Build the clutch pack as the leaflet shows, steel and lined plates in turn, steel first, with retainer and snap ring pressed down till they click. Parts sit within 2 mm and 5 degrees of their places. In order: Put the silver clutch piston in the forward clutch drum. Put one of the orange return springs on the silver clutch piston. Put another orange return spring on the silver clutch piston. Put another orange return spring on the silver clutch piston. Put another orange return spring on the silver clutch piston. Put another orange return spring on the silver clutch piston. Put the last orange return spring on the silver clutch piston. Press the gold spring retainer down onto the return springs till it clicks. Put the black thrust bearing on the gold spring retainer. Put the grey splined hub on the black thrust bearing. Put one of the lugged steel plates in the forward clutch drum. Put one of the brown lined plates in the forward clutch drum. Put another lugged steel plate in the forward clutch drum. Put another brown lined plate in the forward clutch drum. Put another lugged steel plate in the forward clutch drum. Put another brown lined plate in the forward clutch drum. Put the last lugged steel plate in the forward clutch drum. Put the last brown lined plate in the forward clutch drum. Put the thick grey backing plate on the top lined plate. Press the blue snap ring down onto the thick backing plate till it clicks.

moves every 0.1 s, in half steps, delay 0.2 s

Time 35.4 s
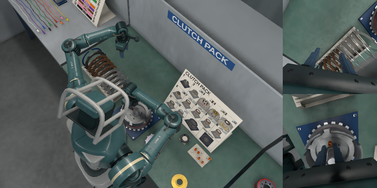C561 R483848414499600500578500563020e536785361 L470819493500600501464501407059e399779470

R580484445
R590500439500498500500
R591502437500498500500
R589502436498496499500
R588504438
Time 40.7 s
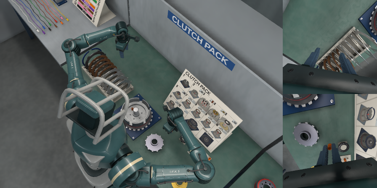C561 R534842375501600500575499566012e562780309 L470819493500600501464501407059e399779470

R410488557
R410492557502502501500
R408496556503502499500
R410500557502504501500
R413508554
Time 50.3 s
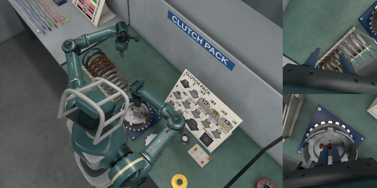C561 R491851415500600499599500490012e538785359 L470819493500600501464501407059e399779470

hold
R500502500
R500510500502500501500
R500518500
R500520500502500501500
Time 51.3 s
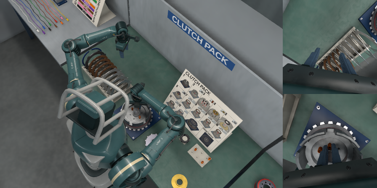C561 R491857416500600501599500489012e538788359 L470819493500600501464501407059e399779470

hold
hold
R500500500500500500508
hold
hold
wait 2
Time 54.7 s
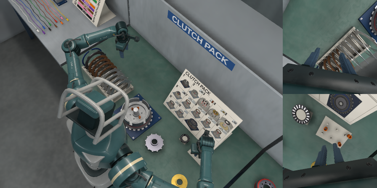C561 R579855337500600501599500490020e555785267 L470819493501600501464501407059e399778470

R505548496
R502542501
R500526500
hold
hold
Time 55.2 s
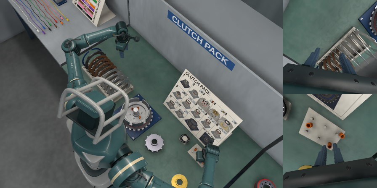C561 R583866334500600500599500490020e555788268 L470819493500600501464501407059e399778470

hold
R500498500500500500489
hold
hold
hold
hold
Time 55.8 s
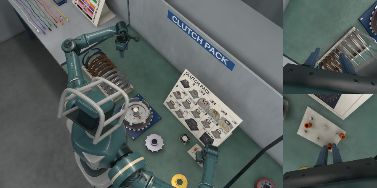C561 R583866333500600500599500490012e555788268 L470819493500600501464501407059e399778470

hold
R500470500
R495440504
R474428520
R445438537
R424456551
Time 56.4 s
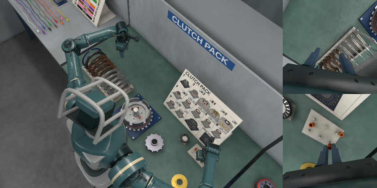C561 R581857335501600501599499490012e554786266 L470819493500600501464501407059e399778470

R413472559e516486535
R410478561e520486549
R407480562e521486551
R407482562e522488563
R407480562
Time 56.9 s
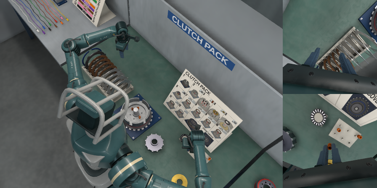C561 R558848350501600500599499490012e558782275 L470819493500600501464501407059e399778470

R407480562
R407482562
R410480561e509488597
R410480561e502482600
R407482562e496480604
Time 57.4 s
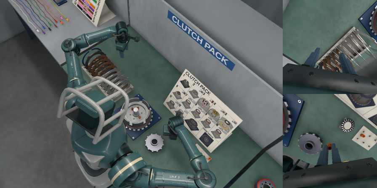C561 R534843366501600500599499490012e563779297 L470819493500600501464501407059e399778470

R407482562e487484608
R409486563
R409490563
R406496564
R404500563
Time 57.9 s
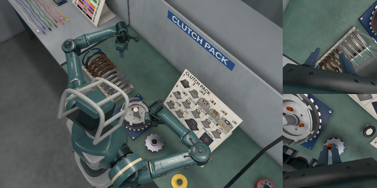C561 R510839382500600500599499490012e558776326 L470819493500600501464501407059e399779470

R407502562
R412508558
R431528546
R456548529
R480558512
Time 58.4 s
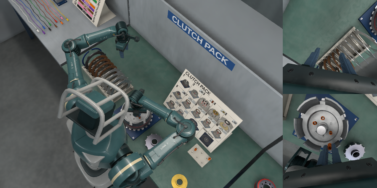C561 R487841397500600499599500490012e545777351 L470819493500600501464501407059e399779470

R495556504
R500536500
hold
hold
hold
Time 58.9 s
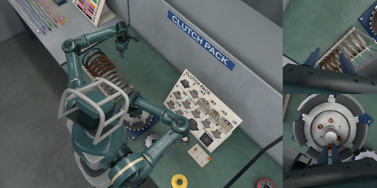C561 R484852399500600500599500490012e542783354 L470819493500600501464501407059e399779470

R502510501
R502518501502500501500
R503522499
R501518498
R500516500
R499514502
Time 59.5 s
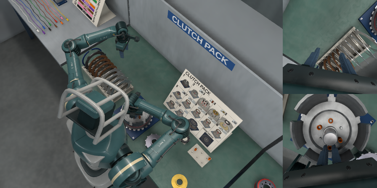C561 R484856399500600500599500490012e543785354 L470819493500600501464501407059e399779470

R500510500
hold
hold
hold
R500500500500500500508
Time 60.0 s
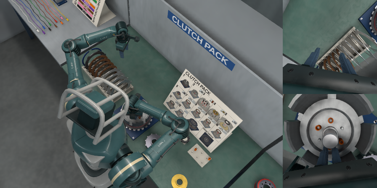C561 R484858399500600501599500490012e543786354 L470819493500600501464501407059e399779470

hold
hold
hold
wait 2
R500468500
R503436499
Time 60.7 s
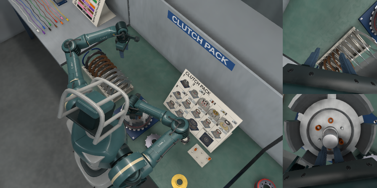C561 R484858399500600501599500490020e543786354 L470819493500600501464501407059e399779470

R514422494501492498500
R528430485500480500500
R543456477500470500500
R553484471500464500500
R559500469498462499500
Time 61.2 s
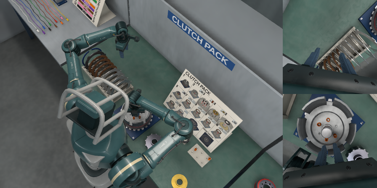C561 R490842396500600501600500502020e547778348 L470819493501600501464501407059e399779470

R560504470498462499500
R559504469498462499500
R559502469500460500500
R559502469500460500500
R559504469498462499500e523498442
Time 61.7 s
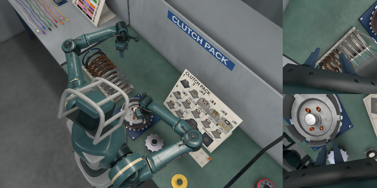C561 R505842388500600501593500537020e556779333 L470819493500600501464501407059e399779470

R559506469498462499500e518496444
R559506469500460500500
R559508469500460500500
R559506469500462500500
R559510469498462499500
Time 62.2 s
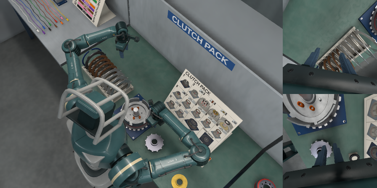C561 R521844380500600501574500567020e561779317 L470819493500600501464501407059e399779470

R559512469498460499500
R559512469498460499500
R559512469500460500500
R559512469500462500500
R559514469500462500500
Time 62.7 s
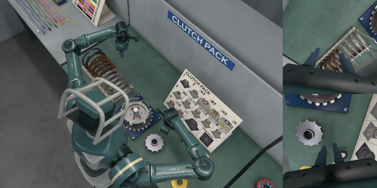C561 R536846372500600500546500589020e563781303 L470819493501600501464501407059e399779470

R559514469498460499500e498500461
R559512469498460499500
R559512469500460500500
R559514469500462500500
R559512469500462500500
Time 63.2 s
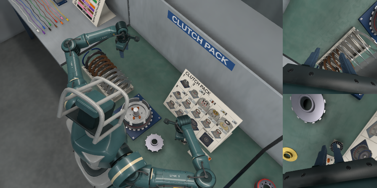C561 R552850364500600500512500599020e562783291 L470819493500600501464501407059e399778470

R559512469500460500500
R559514469500460500500
R558514471500462500500
R556518470498462499500
R550524472499466497500
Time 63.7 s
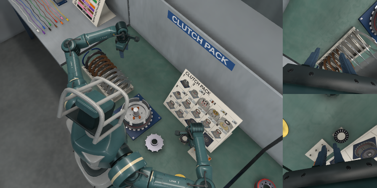C561 R567853356500600500477500597020e561784283 L470819493500600501464501407059e399778470

R534536482501476498500
R518544491500488500500
R506548497
R502542501
R500526500
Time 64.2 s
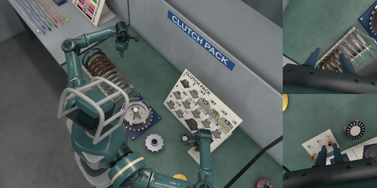C561 R575863352500600500460500592020e560788282 L470819493500600501464501407059e399778470

hold
hold
hold
R500500500500500500489
hold
hold
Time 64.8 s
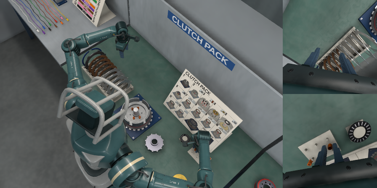C561 R575866352500600500460500592019e560790282 L470819493500600501464501407059e399778470

hold
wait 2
R499466502
R494434503e500468491
R470424518500504500500
R440436534500508500500
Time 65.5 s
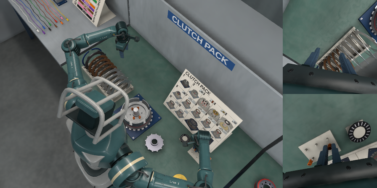C561 R575862353500600500460500592012e560787281 L470819493500600501464501407059e399778470

R417452547500512500500
R407466553500516500500
R402474555500516500500
R401476557500516500500e509484570
R401476557502516501500e505482577
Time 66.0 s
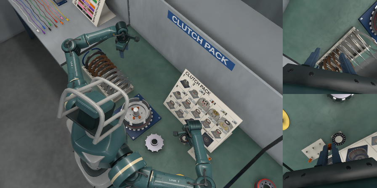C561 R556848363501600500469500595012e562782290 L470819493500600501464501407059e399778470

R404474556502514501500e501482581
R402476555501514503500e496484586
R401476557499516502500
R401478557500516500500
R401482557502516501500
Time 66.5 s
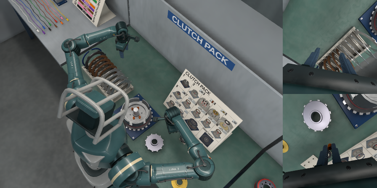C561 R530842377500600500482500598012e562777313 L470819493500600501464501407059e399778470

R401488557502516501500
R399494556502516501500
R398498558502516501500
R398502558502516501500
R401504557500516500500
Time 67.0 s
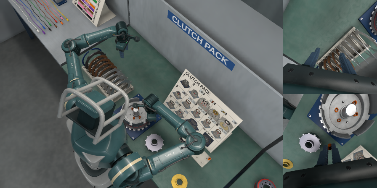C561 R504838392501600500497500600012e552775340 L470819493500600501464501407059e399778470

R404508554500514500500e432496584
R423528544502512501500e442506565
R449548530502508501500e459526544
R477558515502504501500e478536525
R494556503e493530510
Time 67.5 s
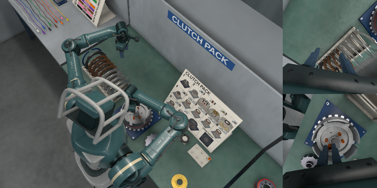C561 R480843405501600500510500600012e537778359 L470819493500600501464501407059e399779470

R501536498
hold
hold
hold
R500510500
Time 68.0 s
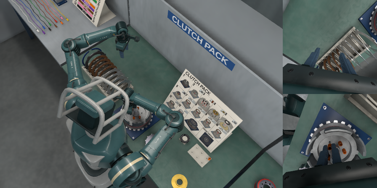C561 R478852406500600500511500599012e536782361 L470819493500600501464501407059e399778470

R500520500
R500522500
R500518500501500503500
R500516500
R500514500500500500500
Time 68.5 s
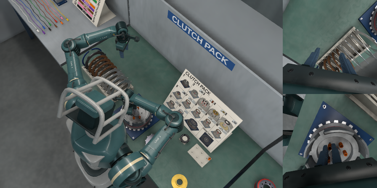C561 R478856406500600500511500599012e536784361 L470819493500600501464501407059e399778470

R500508500
hold
R500500500
hold
R500500500500500500514
R500500500500500500508
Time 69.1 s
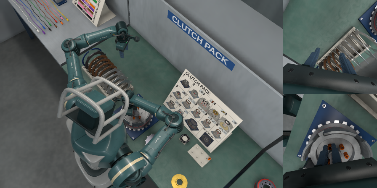C561 R479858406500600500511500599012e536785361 L470819493500600501464501407059e399778470

hold
hold
hold
hold
R500470500
R504438497
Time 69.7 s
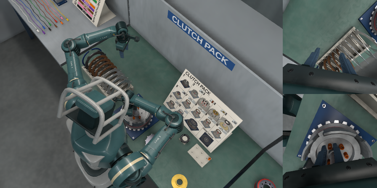C561 R479858406500600500511500599020e536785361 L470819493500600501464501407059e399778470

R520424488500502500500
R540432475
R568458461500504500500
R587484450500506500500
R596500444498506499500
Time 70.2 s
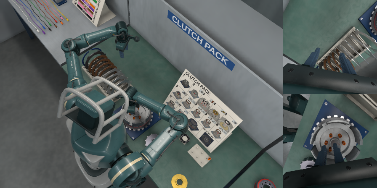C561 R487842401500600501512499599020e543777353 L470819493501600501464501407059e399778470

R596502441498506499500
R596504441498506499500
R595504443498506499500
R596506444498506499500
R596510444500508500500
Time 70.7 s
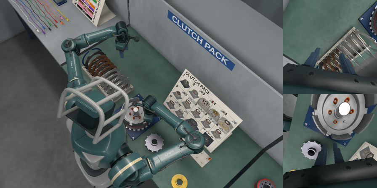C561 R512842387500600501518499598020e558777328 L470819493501600501464501407059e399778470

R595514443500508500500
R595516443498506499500
R595516443498506499500
R595516443498506499500e499502414
R595516443500506500500
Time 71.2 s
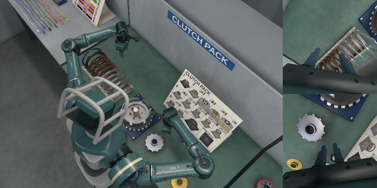C561 R537846372500600500524500597020e563779302 L470819493501600501464501407059e399778470

R595514443500506500500
R595516443498506499500
R595518443498506499500
R595516443498506499500
R595516443500506500500
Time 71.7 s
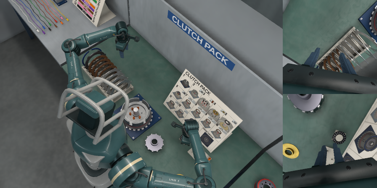C561 R562850357500600500529500596020e560782283 L470819493501600501464501407059e399779470

R594516445500506500500
R594516445500506500500e492504476
R587520448499506497500e493502483
R577528452499506497500e497506492
R550538469
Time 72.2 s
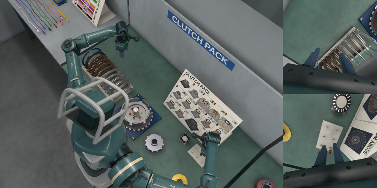C561 R587855342499600500534500594020e558784275 L470819493500600501464501407059e399778470

R523544487
R505546498
R500542500
R499526502
hold
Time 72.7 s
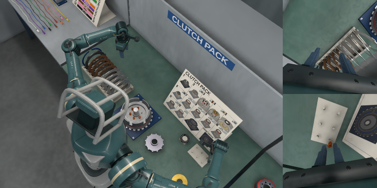C561 R593865338500600500536500593020e558788276 L470819493500600501464501407059e399779470

hold
hold
R500500500500500500489
hold
hold
hold
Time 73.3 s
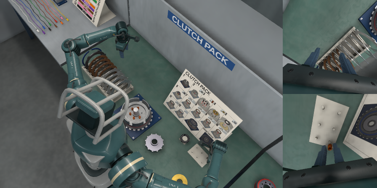C561 R594867339500600500536500593013e559788276 L470819493500600501464501407059e399779470

hold
R498500499500500500497
R498500499500500500497
R500500500500500500505
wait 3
R500468500
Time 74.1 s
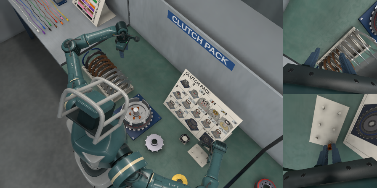C561 R593867339500600500536500593012e559788276 L470819493500600501464501407059e399779470

R496438503
R474426520
R446440540499496502500
R426458556500494500500
R415472564500492500500e509482527
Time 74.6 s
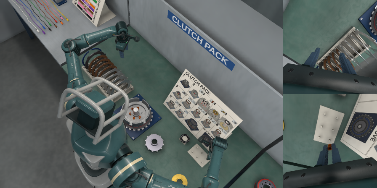C561 R588854342500600500535500594012e558784275 L470819493500600501464501407059e399779470

R410480566500494500500e512482542
R409482568499494502500
R409482568501492503500
R409482568502492501500
R410482566500494500500
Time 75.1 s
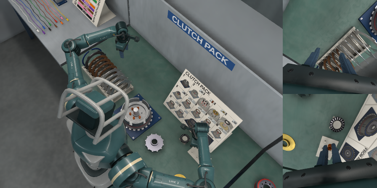C561 R564848360500600500529500596012e561780286 L470819493500600501464501407059e399779470

R410480566500494500500
R410480566502492501500e502486582
R410482566502492501500e497482589
R409482568502492501500
R409484568500494500500
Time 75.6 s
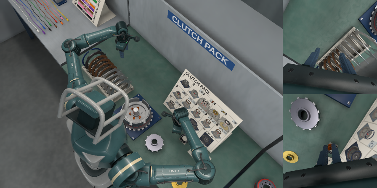C561 R540843377500600500522500597012e562777306 L470819493500600501464501407059e399778470

R409486568500494500500
R410488566502492501500
R410492566502492501500
R409496568500492500500e456492599
R409500568500492500500
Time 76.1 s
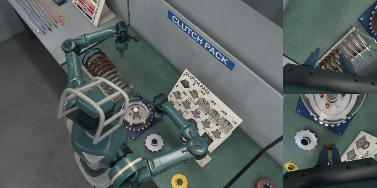C561 R516839394500600500516500599012e556775332 L470819493500600501464501407059e399779470

R413508563502494501500
R432528548502496501500
R457550532502496501500
R480560517
R494556503
